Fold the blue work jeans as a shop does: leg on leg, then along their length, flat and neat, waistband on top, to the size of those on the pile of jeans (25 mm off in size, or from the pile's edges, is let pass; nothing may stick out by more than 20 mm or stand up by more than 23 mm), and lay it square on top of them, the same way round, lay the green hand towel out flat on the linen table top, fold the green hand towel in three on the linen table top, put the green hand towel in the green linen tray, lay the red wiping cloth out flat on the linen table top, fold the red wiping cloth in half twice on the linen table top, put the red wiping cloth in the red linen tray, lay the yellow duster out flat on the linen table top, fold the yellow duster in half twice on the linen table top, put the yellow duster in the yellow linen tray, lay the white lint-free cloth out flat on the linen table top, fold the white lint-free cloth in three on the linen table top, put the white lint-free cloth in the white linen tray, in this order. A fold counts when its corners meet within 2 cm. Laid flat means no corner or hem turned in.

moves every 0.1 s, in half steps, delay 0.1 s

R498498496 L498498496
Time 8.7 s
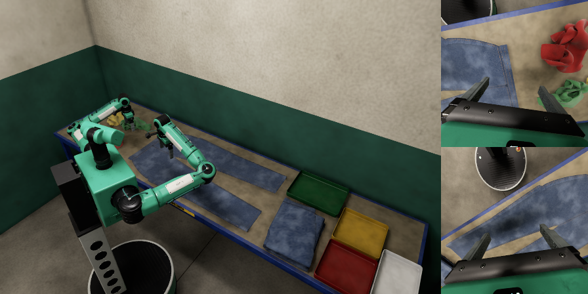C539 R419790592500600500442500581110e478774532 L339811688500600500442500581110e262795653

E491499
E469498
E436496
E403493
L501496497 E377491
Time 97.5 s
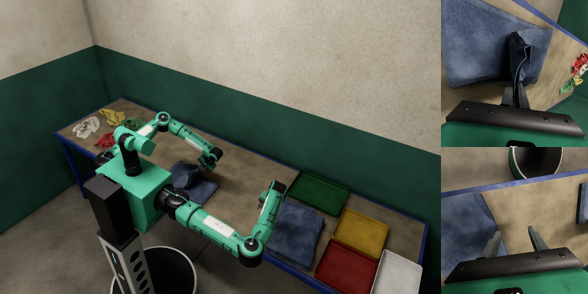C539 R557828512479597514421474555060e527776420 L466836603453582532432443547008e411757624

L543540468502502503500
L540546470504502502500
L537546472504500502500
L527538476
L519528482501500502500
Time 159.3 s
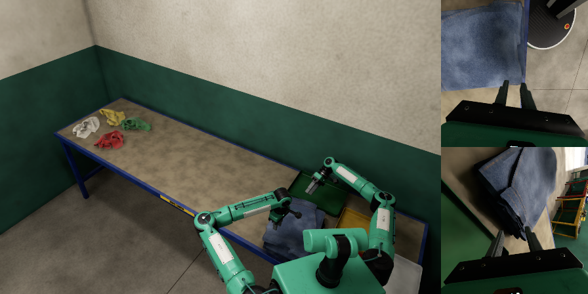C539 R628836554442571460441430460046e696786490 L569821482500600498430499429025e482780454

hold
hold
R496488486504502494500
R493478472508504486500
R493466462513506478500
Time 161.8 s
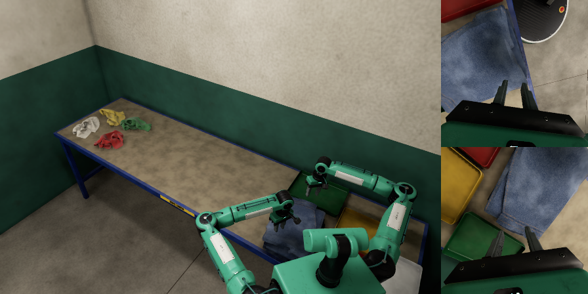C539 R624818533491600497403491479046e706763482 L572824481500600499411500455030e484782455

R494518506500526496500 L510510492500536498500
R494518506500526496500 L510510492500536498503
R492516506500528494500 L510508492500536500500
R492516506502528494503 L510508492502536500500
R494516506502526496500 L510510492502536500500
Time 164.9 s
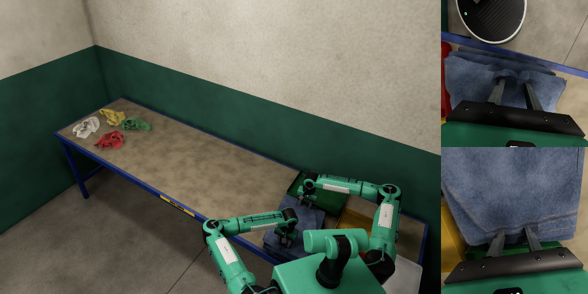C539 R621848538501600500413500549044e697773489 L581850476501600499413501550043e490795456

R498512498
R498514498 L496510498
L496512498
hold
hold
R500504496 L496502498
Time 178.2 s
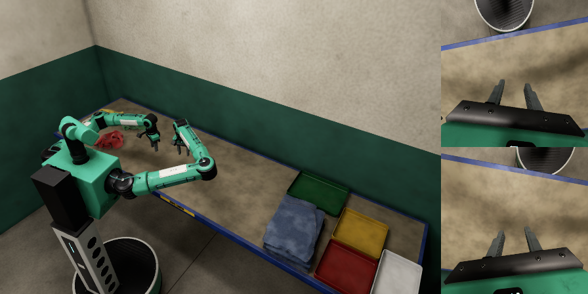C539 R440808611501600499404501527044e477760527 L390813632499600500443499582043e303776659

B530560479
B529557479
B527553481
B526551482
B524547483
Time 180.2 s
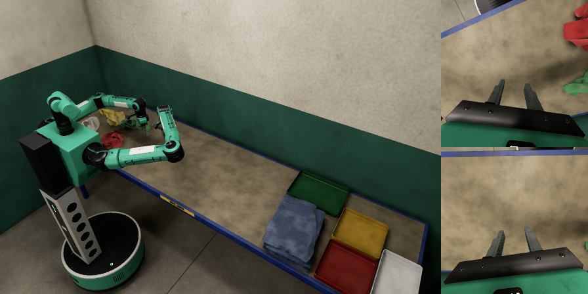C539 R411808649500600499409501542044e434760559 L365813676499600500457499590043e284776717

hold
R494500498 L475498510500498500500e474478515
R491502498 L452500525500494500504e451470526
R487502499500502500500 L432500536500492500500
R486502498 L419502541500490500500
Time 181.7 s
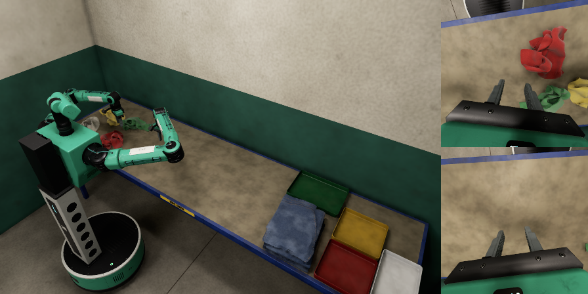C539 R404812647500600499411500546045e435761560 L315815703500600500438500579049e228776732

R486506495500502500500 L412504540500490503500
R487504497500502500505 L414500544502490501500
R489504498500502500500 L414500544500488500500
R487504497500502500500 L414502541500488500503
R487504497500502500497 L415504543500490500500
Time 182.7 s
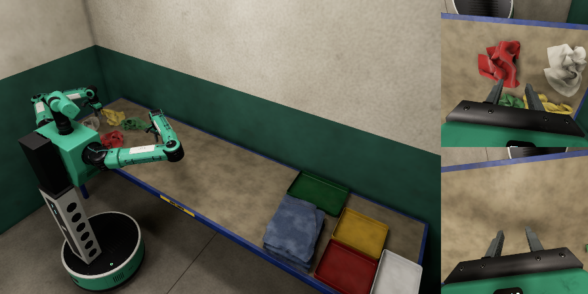C539 R398815646500600499413500549047e435761561 L268816727500600500424500564048e177778716

R490504496502504501505 L414502541500488500500
R488504495 L414502541502490501500
R488504495500502500497 L414502541502490501504
R490504496 L418502540500490500500
R493504496500502500500 L431502533500490500497
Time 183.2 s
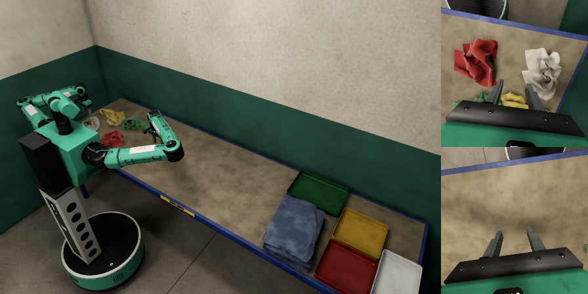C539 R395817646500600500414500552050e435761562 L245817739500600500418500557053e161777702

R493502496 L453500523
R497502497 L477498512502498501500
hold
hold
hold
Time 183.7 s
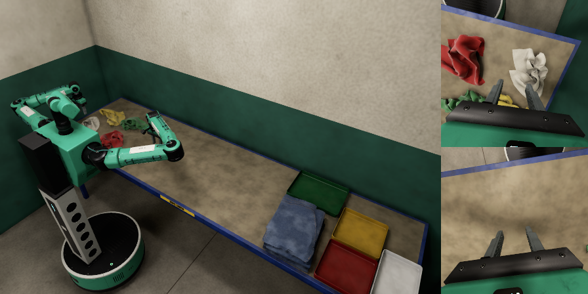C539 R394818646500600500415500553049e435762562 L234818745500600500415500553050e155777696

hold
hold
L500498497
hold
R501500496 L501498496
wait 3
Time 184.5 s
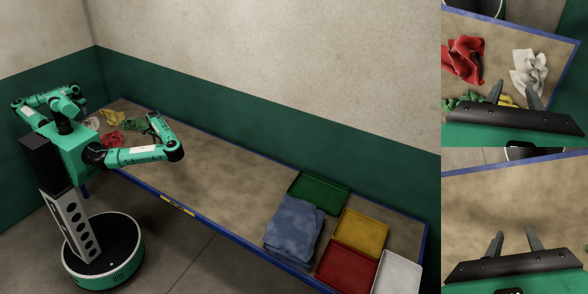C539 R394818646500600500415500553049e435762562 L234818744500600500415500553050e156777696

E509498
E532493
E562487
E585483
R500498497 E587483
E566487
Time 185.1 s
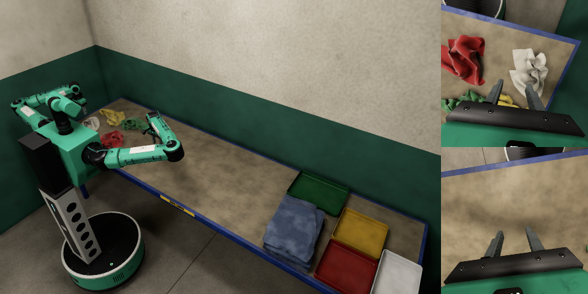C539 R394818646500600500415500553049e435762562 L234818744500600500415500553050e156777696

hold
hold
hold
hold
hold
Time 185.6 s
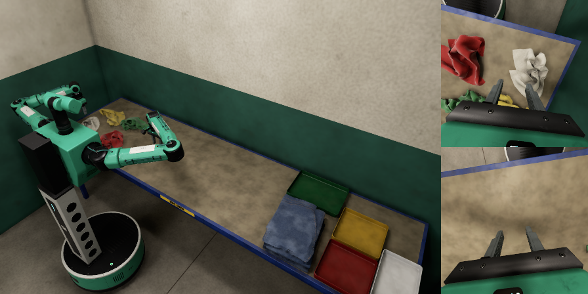C539 R394818646500600500415500553049e435762562 L234818744500600500415500553050e156777696

hold
R498500501 L505498496500500500503
R490504517 L526502495
R482508539500502500503 L552508494500500500494
R471514559e493490573 L576514494e549504551
R464518571500502500493 L593516492500502500497
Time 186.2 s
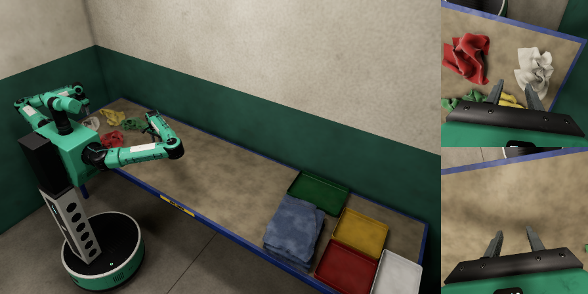C539 R391819651500600500415500553052e435761567 L242819743500600500415500553047e159778700

R463516574 L598514489
R463516574502502499491 L599518487
R463518574 L601518486501502497500
R463518574503502501500 L601516486501502497496
R463518574e471504583 L599516487500502500500
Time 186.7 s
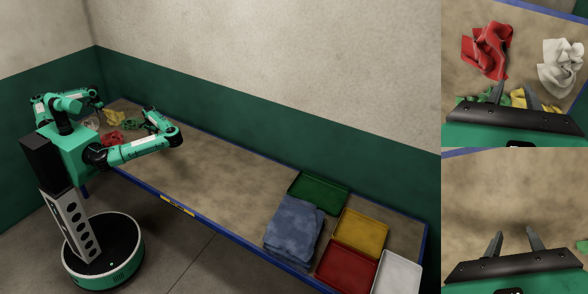C539 R381824672500600499416501555052e430761591 L269825741500600500416500554040e177779716

R463518574500502500492e467502583 L599516487500502500500
R464516573e463508580 L600516488
R464518573e463514574 L598516489502502499496
R463518574503502501500e458514573 L600516488
R464516571503502501497 L597514487
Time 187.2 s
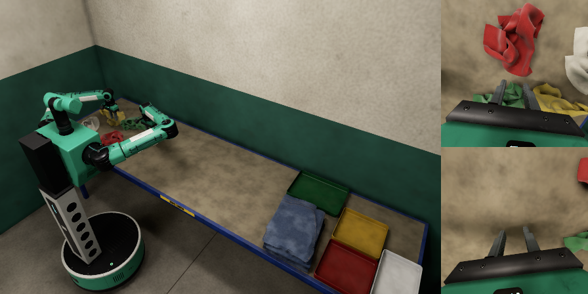C539 R371830693500600499417501556039e421763613 L296829739500600500417500556037e202782727

R470514560502502499507 L580512488499502498500
R479508542 L555508491e554500509
R487502519 L528502494
R495498502 L509496496502500499500
hold
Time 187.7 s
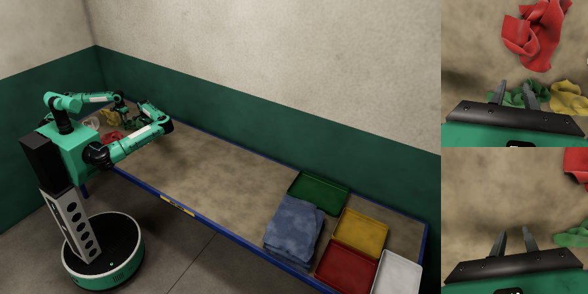C539 R365833705500600499418500557036e412764626 L312832737500600500417500556037e219783731

L499498498
hold
hold
hold
B502503500
B507512499
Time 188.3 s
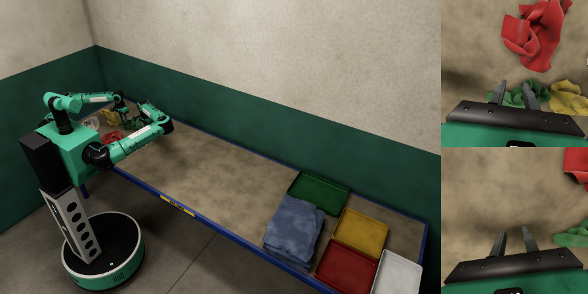C539 R365833705500600500418500557036e413765626 L312832737500600500417500556037e219783731

B515525499
B523536498
B528544498
B530548498
B530549498
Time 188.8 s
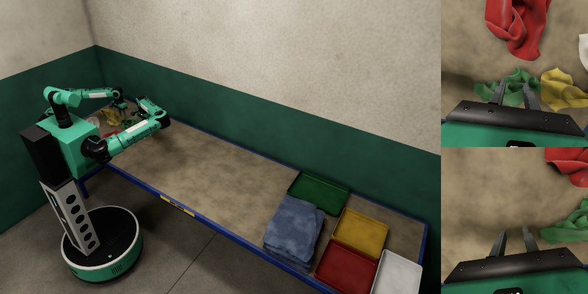C539 R357833723500600500418500557036e406765641 L304833756500600500418500557037e213783747

B528546498
B524539498
B518529499
B510515499
hold
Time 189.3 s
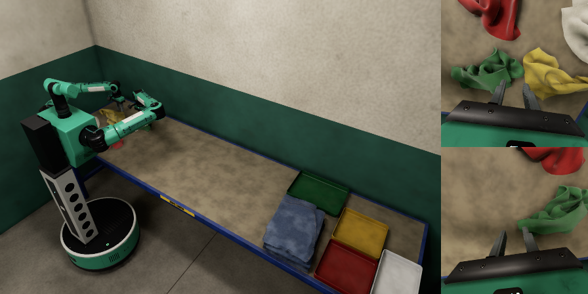C539 R348833745500600499418501558036e395764663 L295833778500600499418501557037e203783771

hold
hold
hold
hold
hold
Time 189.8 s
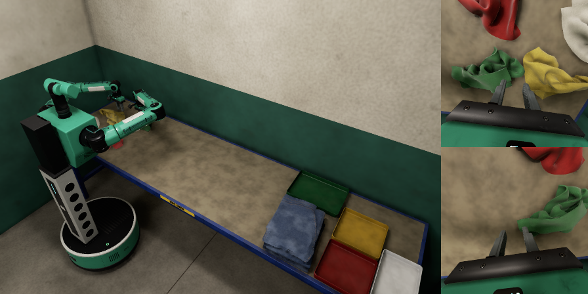C539 R348833744500600500418500558036e395765664 L295832777500600500418500557037e203783772

hold
hold
hold
hold
R501504502 L501502497497496493500
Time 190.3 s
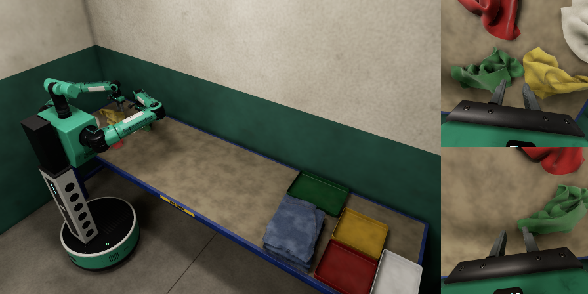C539 R348833744500600500418500558036e395765665 L296832777500600500418500557037e203783772

R502508504501500502500 L502506495495490485504
R501514506 L501508493493486479500
R501516511503500503500 L503510492491484476500
R501516511 L504512494490484474500
R502516510503500503500 L505512491490484474500
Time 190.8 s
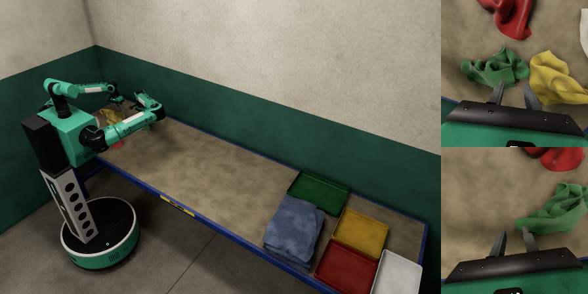C539 R349836747498600501419498558036e395767665 L296835777517598495414518547041e195787771

R502518510 L505510491489484472500
R505518511502498504500 L504510494489482472500
R503516512 L504510494489482472500
R502516510503500503500 L504510494490482474504
R502518508 L504508494490484474500
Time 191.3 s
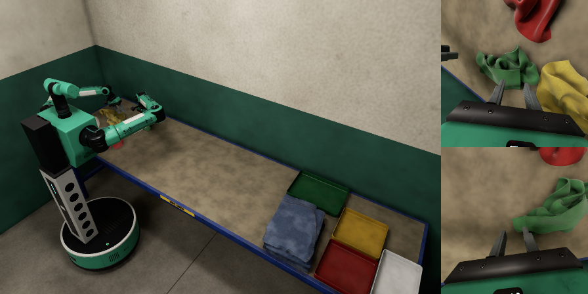C539 R350841750496600502418496557036e394771667 L297838775540591490415541532041e183793767

R502518510503500503500 L505508496489484472500
R502518510 L505508496489482472500
R502518508502498504500 L505510496490482474500
R502522508 L505514496492484473500e467512482
R503526505503500501500 L504518494493486470500
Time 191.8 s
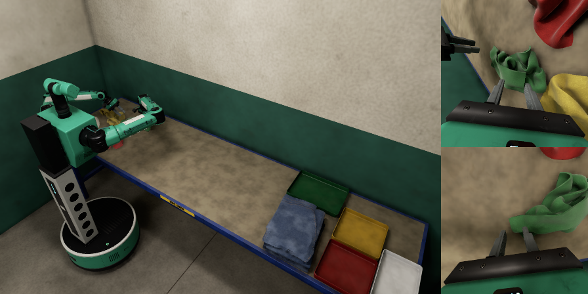C539 R350847753493600504418492557036e393775668 L299841775565575491426566512045e172798761

R502532504e494514507 L504524494495490469500e483512486
R502540499 L505532496496492467500e476530476
R502544499 L504536498498492466500e479542474
R501544497 L502538499498492468500
R499536498 L504528498499494474500
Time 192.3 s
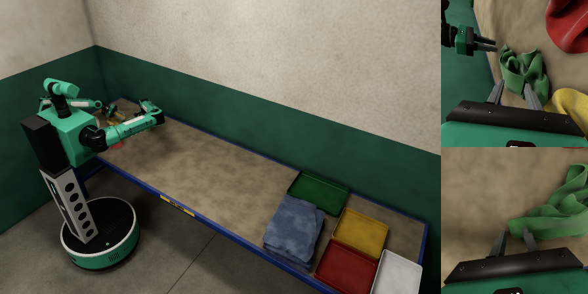C539 R350857755493600505418492557036e392779669 L299850774585553495447585503045e164804755

R501524497 L502518499500494480500
R501512497
L501502497
hold
hold
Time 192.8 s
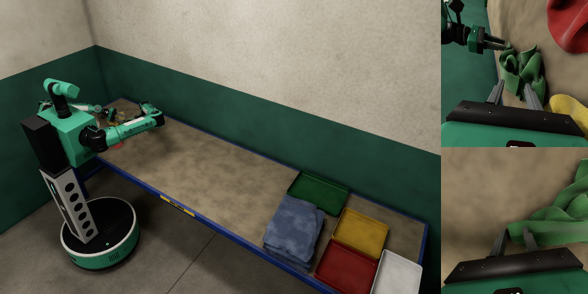C539 R350862755493600505418492557036e391783670 L300853775591542497458591501045e162810752

R499500498 L505500496
R499502498 L509502496
R500506496 L514504496
R500508496 L517504494
R501508497 L517504494
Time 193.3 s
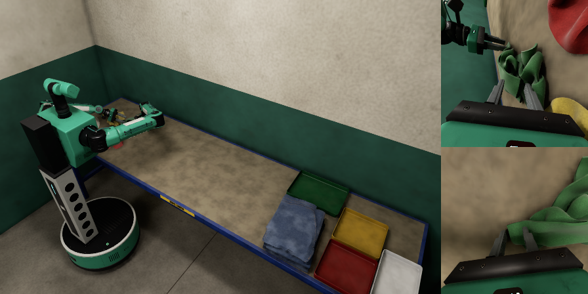C539 R350863754493600505418492557036e391784670 L302855775590543497458591501044e164811752

R501506497 L518502496
R499506498 L519498498
R499508498 L519496498
R501508497 L519496498
R501506497 L518498496
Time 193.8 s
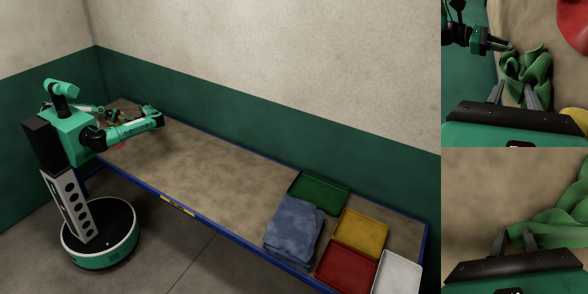C539 R350866755493600505418491557036e391785670 L307855774590543497457590501045e168812754

R501504497 L515498495
R501504497 L512498497
L505496497499498498497
L501498497499498498509
L501498497500500500500
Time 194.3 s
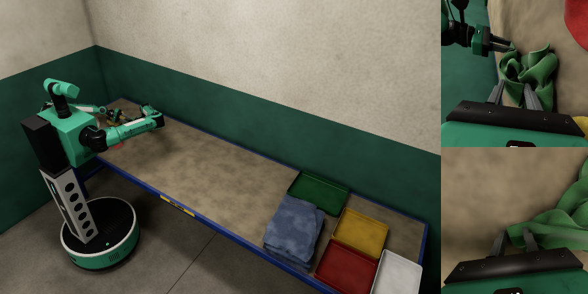C539 R350867755493600505418491557036e391786670 L310855774591542498458591500041e171813755

hold
hold
hold
L503498497501500506500
L505496496500500515500e518472520
L505496497502500523500e525466526
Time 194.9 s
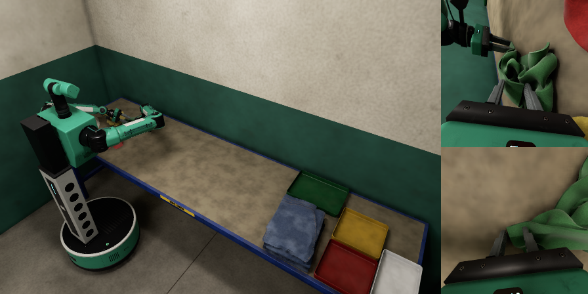C539 R350867755493600505418491557036e391786670 L310855774590544497456590501044e171812756

L505496497502500528500e529472524
L505496497500500529500
L505496497500500529500
L505496497501500530500
L505496497501500530500
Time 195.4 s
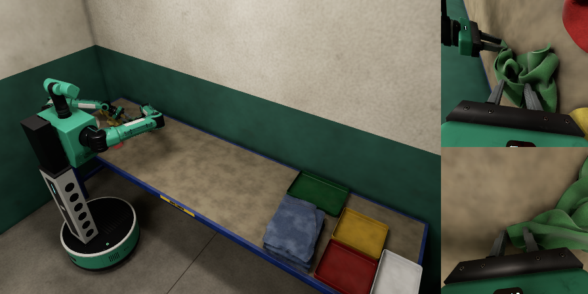C539 R350867755493600505418491557036e391786670 L311855774577564498436577501044e178805762

L505494497503500530500
L504494498502500528500
L503494497500500524500
L503496497501500517500
L501498497502500508500
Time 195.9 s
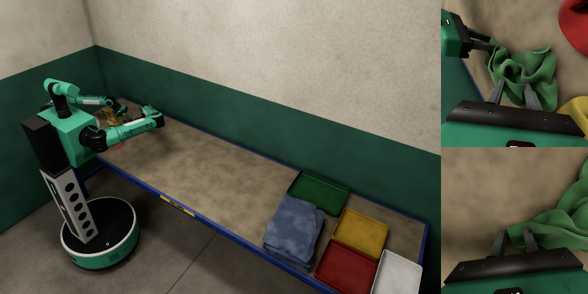C539 R350867755493600505418491557036e391786670 L312854774558582498418558502044e188801766

hold
hold
L499498498500500500495
L497500497500500500490
L495502498
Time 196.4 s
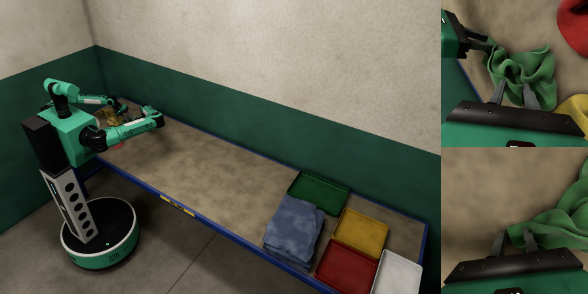C539 R350867755493600505418491557036e391786670 L312854774555584499416555502033e189801767

L495502498500500500493
L497502497
L497502497500500500494
L495502498
L493502499500500500495
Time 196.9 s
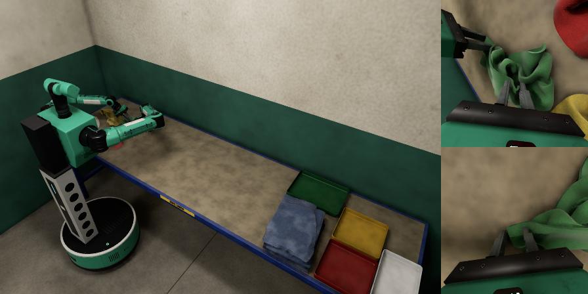C539 R350867755493600505418491557036e391786670 L311855774555584498416555502021e188801767

L495500498
L495500498501500502494
L495502498
L495502498500500500497
L495502498
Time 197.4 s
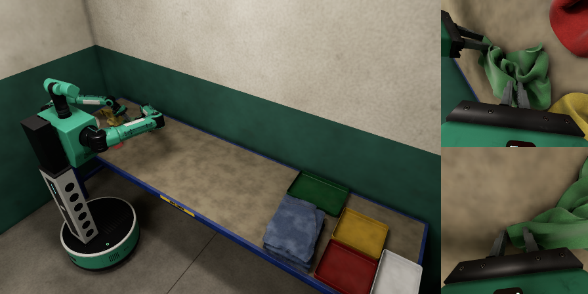C539 R350867755493600505418491557036e391786670 L309856774554584498416554502006e187801766

L495502498
hold
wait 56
R501502497
R499504498500500500496
R497504499501500502500
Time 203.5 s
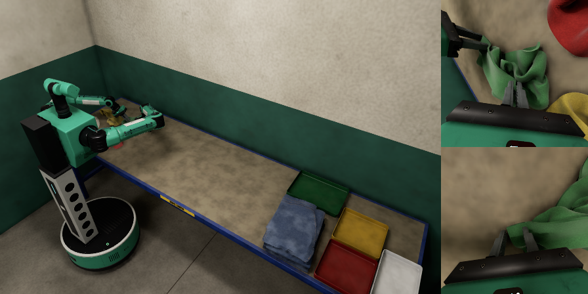C539 R350867755493600505418491557036e391786670 L308857774555584498416555502006e186801766

R496504500502500504491
R496502500
R497504499501500502495
R496504500
R497504499503500503495
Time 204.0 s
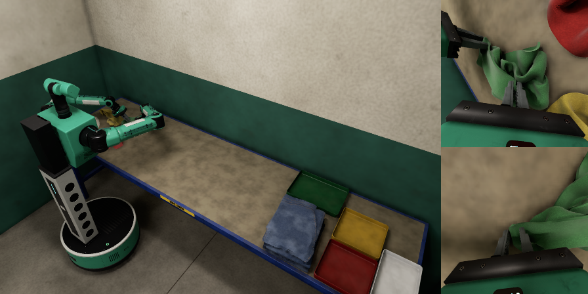C539 R349867755491599506418489556022e391787670 L308857774555584498416555502006e186801766

R496504500
R497502499501500502496
R496504500501500502500
R496504500501500502495
R497502499502500504500
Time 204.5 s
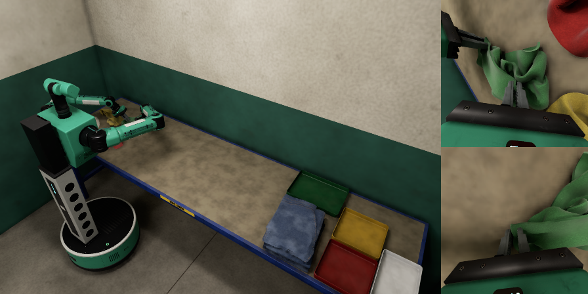C539 R348867756489599508418486556014e391788669 L308857774555584498416555502006e186801766

R497504499502500504497
R496504500
R497504499501500502500
R496504500
R497502499501500502500
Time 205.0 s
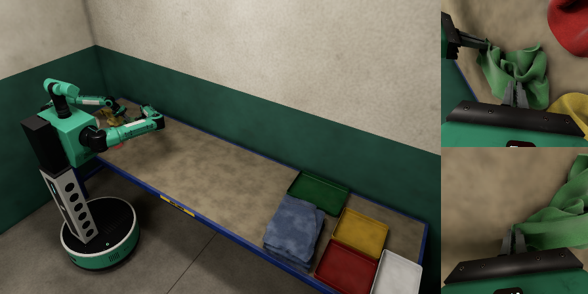C539 R347867756486599509419483556006e391789669 L308857774555584498416555502006e186801766

hold
R499504498
hold
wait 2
R500486496504498505500 L500488500501508502500
R502468495506498508500 L502474504501516502500
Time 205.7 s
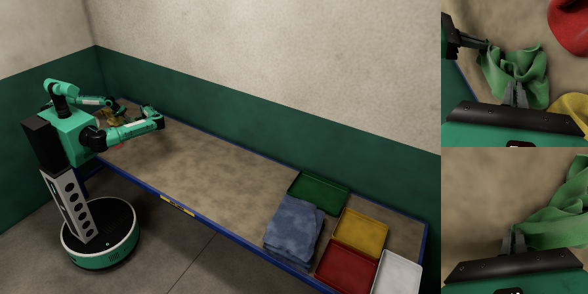C539 R347867757486598510419483556006e391789669 L308857774555584498416555502006e186801766

R506448495509496514500 L504462505501522502500e513480509
R506434495510494517500 L504454505501528502500
R507430492513494518500 L503452505502530504500
R507430492513496518500e526486466 L503450505502530504500
R507432492511496519500 L502452504502530504500
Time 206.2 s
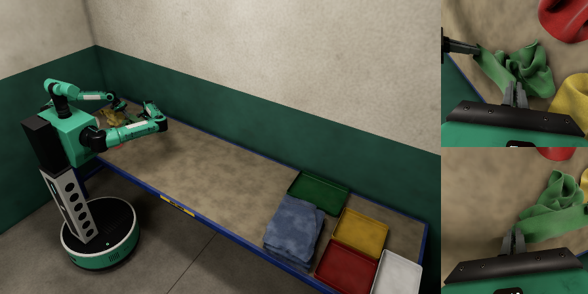C539 R348853756473595517420468551006e398787661 L309847776551585487418553520006e189797768

R506430493511494519500 L503452501499530503500
R506432489510496517500 L503450501498526501500
R508432488512498516500 L503448501499522498500
R509432485513500518500 L504440500496516491500
R510432482511502519500e519494465 L505436497491510486500
